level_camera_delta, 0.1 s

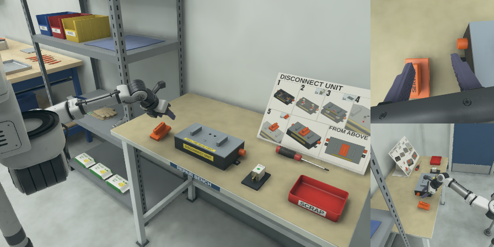R -95 531 1044, 40 74 54, 85 -7 -52, 56. Base. Camera 649, -1 48 88, 100 3 0

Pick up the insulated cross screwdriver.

R544490474487478499500
